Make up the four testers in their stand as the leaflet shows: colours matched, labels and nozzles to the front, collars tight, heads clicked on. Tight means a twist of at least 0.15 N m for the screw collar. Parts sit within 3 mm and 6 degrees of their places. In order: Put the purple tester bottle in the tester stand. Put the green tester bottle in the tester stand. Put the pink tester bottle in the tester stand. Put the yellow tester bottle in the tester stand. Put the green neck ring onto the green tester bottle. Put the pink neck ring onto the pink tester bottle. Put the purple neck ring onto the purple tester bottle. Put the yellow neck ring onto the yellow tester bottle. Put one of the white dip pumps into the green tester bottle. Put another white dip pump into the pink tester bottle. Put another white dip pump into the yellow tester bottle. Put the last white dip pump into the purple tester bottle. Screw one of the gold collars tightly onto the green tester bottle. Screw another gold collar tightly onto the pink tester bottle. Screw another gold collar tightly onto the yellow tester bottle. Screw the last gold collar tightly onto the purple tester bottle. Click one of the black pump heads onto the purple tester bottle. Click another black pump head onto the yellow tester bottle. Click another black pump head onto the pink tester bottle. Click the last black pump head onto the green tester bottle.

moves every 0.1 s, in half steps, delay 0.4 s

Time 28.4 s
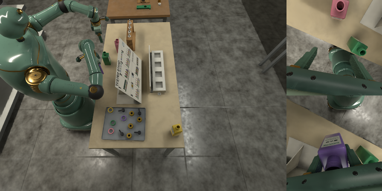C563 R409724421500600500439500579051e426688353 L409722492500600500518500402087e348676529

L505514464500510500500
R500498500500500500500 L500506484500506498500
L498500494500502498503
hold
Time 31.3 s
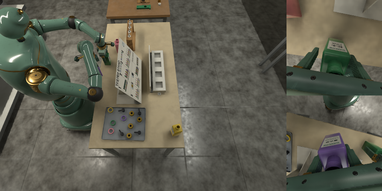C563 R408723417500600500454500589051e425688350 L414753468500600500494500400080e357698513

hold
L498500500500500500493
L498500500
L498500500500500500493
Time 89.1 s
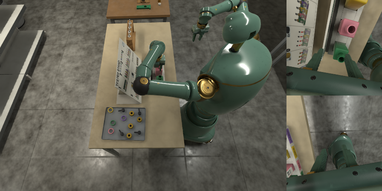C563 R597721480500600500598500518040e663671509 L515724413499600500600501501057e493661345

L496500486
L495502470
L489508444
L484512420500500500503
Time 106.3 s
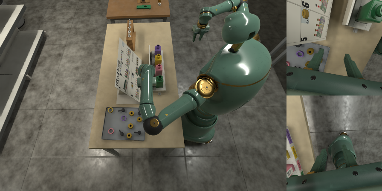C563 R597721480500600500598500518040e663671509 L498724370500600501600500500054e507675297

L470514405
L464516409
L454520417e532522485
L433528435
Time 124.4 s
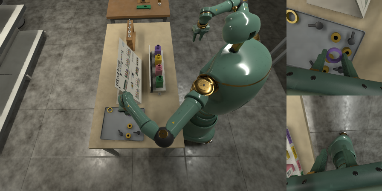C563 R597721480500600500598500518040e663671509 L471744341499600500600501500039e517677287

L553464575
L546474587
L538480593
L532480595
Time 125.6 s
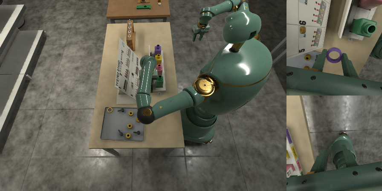C563 R597721480500600500598500518040e663671509 L502723387500600500600500500039e498675313

L522502594
L520498596
L518496598
L516498596
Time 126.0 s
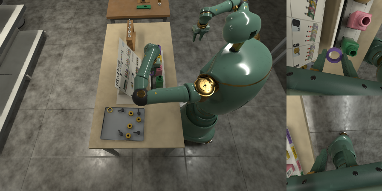C563 R597721480500600500598500518040e663671509 L507722409500600499600500500039e491673336

L520500594
L524500595
L526498595
L524498593
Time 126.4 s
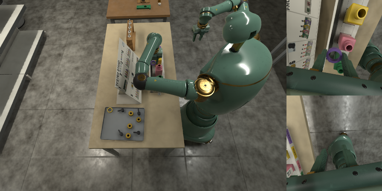C563 R597721480500600500598500518040e663671509 L512722430500600499600500500039e492672358

L522498590
L522498590
L522500594
L518506592
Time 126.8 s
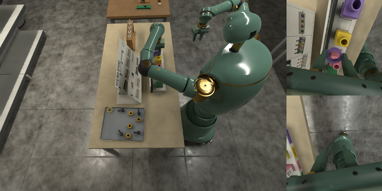C563 R597721480500600500598500518040e663671509 L517722451500600499600500500039e499671379

L513512570
L507516544
L502516520
L498516506
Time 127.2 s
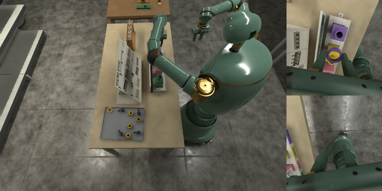C563 R597721480500600500598500518040e663671509 L522722471500600499600500500039e511671398

L496518500
L496518498
L498516498
L498512500
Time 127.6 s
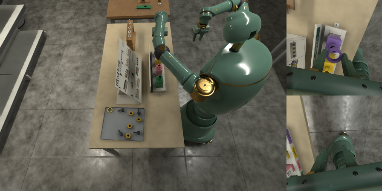C563 R597721480500600500598500518040e663671509 L524725480500600500600500500039e522674408

L500508500
L502506500
hold
hold
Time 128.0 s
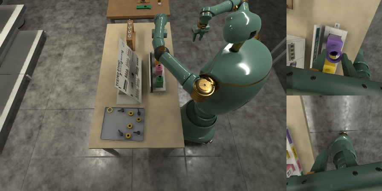C563 R597721480500600500598500518040e663671509 L524729480500600500600500500039e522676407

hold
L500500498
L500502496
L498502496
L496502498
L498502498
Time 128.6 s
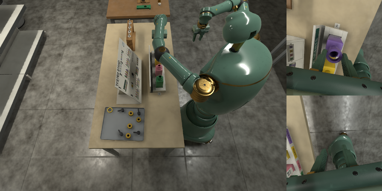C563 R597721480500600500598500518040e663671509 L524730480500600500600500500039e522677408

hold
L500500500
hold
hold
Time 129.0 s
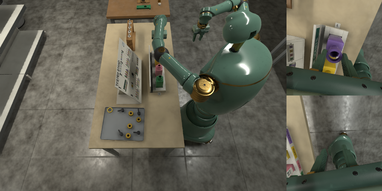C563 R597721480500600500598500518040e663671509 L523731480500600500600500500039e521677407

hold
hold
L502500498
L502502498
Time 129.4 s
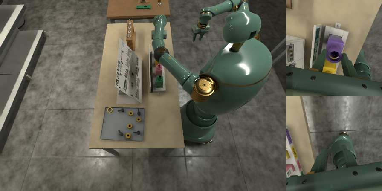C563 R597721480500600500598500518040e663671509 L523731480500600500600500500039e522678407

L500504500
L500504500
L502504498
L502504498
L500504498
hold
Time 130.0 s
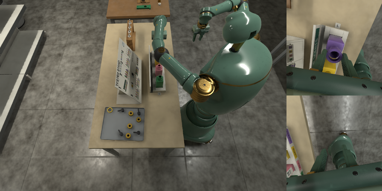C563 R597721480500600500598500518040e663671509 L523732480500600500600500500039e522678407

L500502500
hold
hold
L500498498
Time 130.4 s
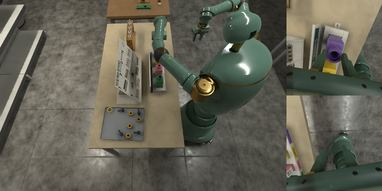C563 R597721480500600500598500518040e663671509 L523733480500600500600500500039e521679407

hold
hold
L500500500
L500504500
L500508498
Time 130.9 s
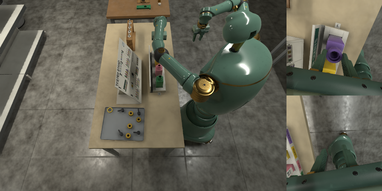C563 R597721480500600500598500518040e663671509 L523733480500600500600500500039e522679407

L502510498
L502510498
L502512500
L502512500
L502510498
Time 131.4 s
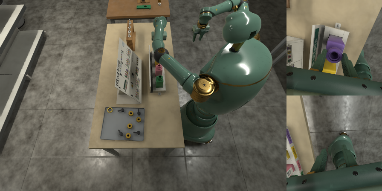C563 R597721480500600500598500518040e663671509 L523734480500600500600500500039e522679407

L500506498
L500504498500500500515
hold
hold
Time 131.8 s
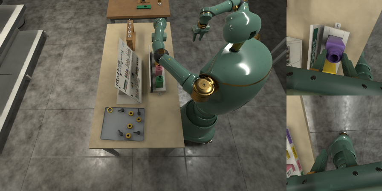C563 R597721480500600500598500518040e663671509 L523737480500600500600500500039e522681407

hold
hold
hold
L500486500
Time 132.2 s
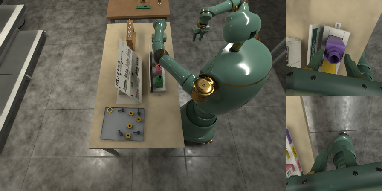C563 R597721480500600500598500518040e663671509 L523738480500600500600500500054e522682407

L500468498
L500442494
L498424486
L493436458
L487462428500500500503
L480484412
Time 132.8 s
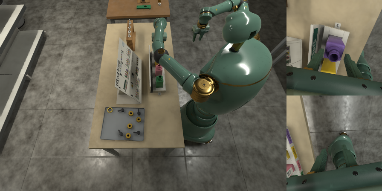C563 R597721480500600500598500518040e663671509 L523735480500600500600500500054e521680407

L476498405498500498495
L478502402
L480502398
L480502400
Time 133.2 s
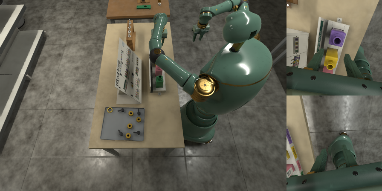C563 R597721481500600500598500518040e663671509 L522722471499600501600501500057e512673399

L478502402
L478504404
L480506404498500500503
L482508404
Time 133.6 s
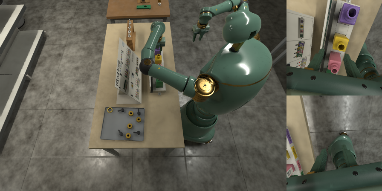C563 R597721481500600500598500518040e663671509 L517722450499600501600501500052e499672379

L482506402498500500495
L480500400
L478496398
L480496400
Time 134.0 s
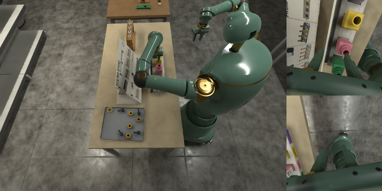C563 R597721480500600500598500518040e663671509 L512723429499600501600501500055e492672359

L480498404498500498497
L478502404498500498507
L474508403
L472510403
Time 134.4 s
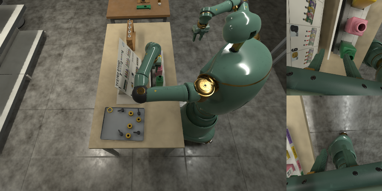C563 R597721480500600500598500518040e663671509 L507723407499600501600501500050e491673336

L470512403
L466514407
L466514413
L466514413
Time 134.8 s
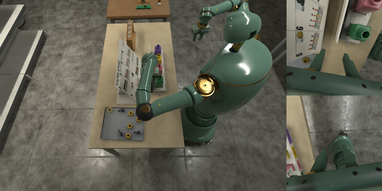C563 R597721480500600500598500518040e663671509 L502723387500600501600500500047e497674314

L466516409e557506439
L462516409
L456516415
L443522429
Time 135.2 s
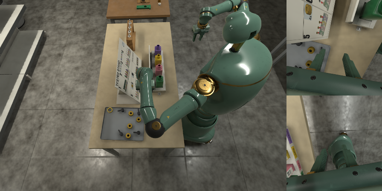C563 R597721480500600500598500518040e663671509 L495726367500600501600500500047e509675295

L429528447498500502500
L415534466
L408538482
L406538494
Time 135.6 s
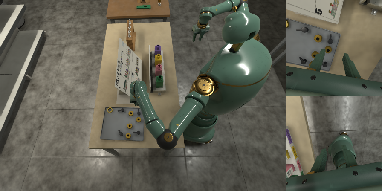C563 R597721480500600500598500518040e663671509 L486730347500600501600500500047e521676283

L408536502
L412536506
L414538510
L418538520
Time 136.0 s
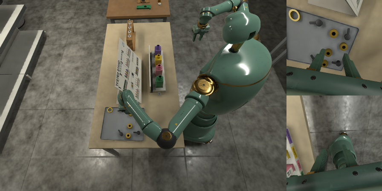C563 R597721480500600500598500518040e663671509 L469737339500600501600500500047e518677286

L423536534e448508579
L429538553
L435536565
L451538559
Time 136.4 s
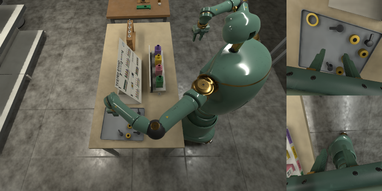C563 R597721480500600500598500518040e663671509 L449746339500600500600500500047e507678297

L469536547
L483528530
L494520514
L500518506
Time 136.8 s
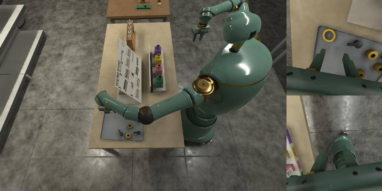C563 R597721480500600500598500518040e663671509 L433754349500600500600500500047e496682317

L502516504
L500512502
L500508502
hold
